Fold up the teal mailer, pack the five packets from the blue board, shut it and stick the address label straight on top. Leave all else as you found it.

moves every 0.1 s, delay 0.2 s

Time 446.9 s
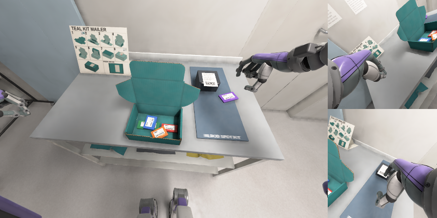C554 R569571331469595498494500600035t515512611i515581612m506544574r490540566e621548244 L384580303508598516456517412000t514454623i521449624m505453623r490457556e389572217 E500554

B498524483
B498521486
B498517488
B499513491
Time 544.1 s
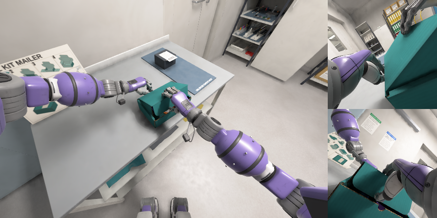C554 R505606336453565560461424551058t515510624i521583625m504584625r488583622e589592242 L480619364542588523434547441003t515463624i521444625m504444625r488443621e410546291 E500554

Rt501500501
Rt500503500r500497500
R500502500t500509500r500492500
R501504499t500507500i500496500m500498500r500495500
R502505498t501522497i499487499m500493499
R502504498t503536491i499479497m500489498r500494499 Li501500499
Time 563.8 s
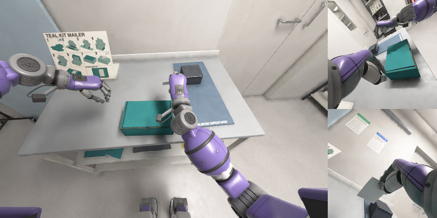C554 R504588346495553585497415553000t514540623i520550625m504552625r488547621e561602242 L439594331514599506410516459003t515462624i521444625m504444625r488443621e381521259 E500554

R468502470500501500500e482504489 L509503506500502501500e504503510
R471502472 L509502506500502500500e505502510
R474504475 L509503505500503500500e505502510
R479505480500501500500 L509503505
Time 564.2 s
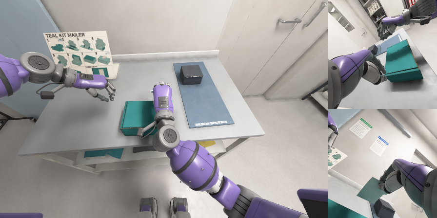C554 R491588333496553585498415553000t515540623i520550625m504552625r488547621e555604238 L443596333514599506409515462003t515462624i521444625m504444625r488443621e383522263 E500554

R481507482 L510503506500502501500
R482507484 L509501506500503501500
R486508487 L509502506500503500500
R490508491 L508503505500502500500
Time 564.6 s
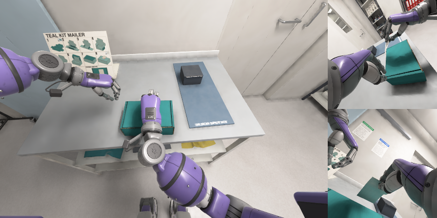C554 R483591326497553585499415553000t515540623i520550625m504552625r488547621e548604233 L447597335513599505407514465003t515462624i521444625m504444625r488443621e385522268 E500554

R495505495 L506502503
R498502499
hold
hold
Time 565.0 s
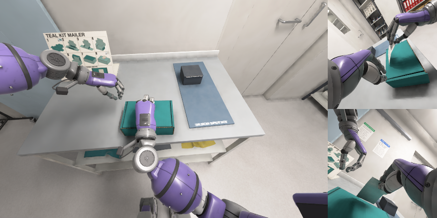C554 R481593324497553585499415553000t514540623i520550625m504552625r488547621e547604232 L449597337513599505407514466003t515462624i521444625m504444625r488443621e387523270 E500554

Rt502510497
hold
R501502501
R501507504500501500500
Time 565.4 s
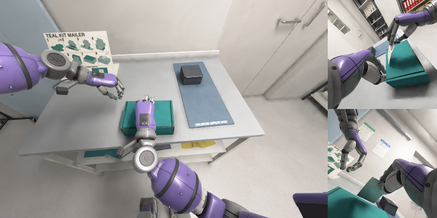C554 R481593324497553585499415553000t515540623i520550626m504552625r488547621e547604232 L449597337513599505407514466003t515462624i521444625m504444625r488443621e387523270 E500554

R501510504
R500512499499501500500
R501512493
R500513490
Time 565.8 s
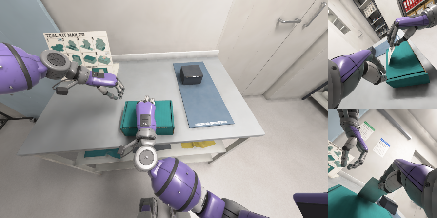C554 R482596325498553585499415553000t515540624i520551626m504552625r488547621e547604232 L449597336513599505407514466003t515462624i521444625m504444625r488443621e387523270 E500554

R500513490499500500500
R500513491498500500500
R501512492
R501512493499500499500
